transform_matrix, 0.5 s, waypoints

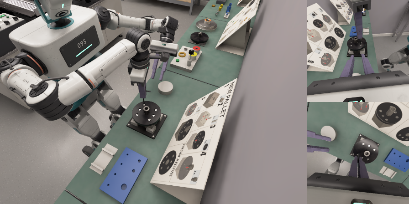R 450 -22 155, 0 0 -100, 31 -95 0, 4. L 452 110 147, 12 -78 -62, -99 -16 0, 30. Base. Camera 710 -409 695, -29 54 -79, 89 46 -1
right matrix: 0.949 0.314 -0.001 0.450 0.314 -0.949 -0.004 -0.022 -0.002 0.003 -1.000 0.155; gripper: 0.004
left matrix: 0.098 -0.988 0.120 0.452 -0.610 -0.155 -0.777 0.110 0.787 0.003 -0.618 0.147; gripper: 0.030
base: 0.000 0.000 0.000

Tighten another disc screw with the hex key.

right matrix: 0.155 0.988 0.003 0.450 0.988 -0.155 0.000 -0.022 0.000 0.003 -1.000 0.155; gripper: 0.000
left matrix: 0.098 -0.988 0.120 0.452 -0.610 -0.155 -0.777 0.110 0.787 0.003 -0.617 0.147
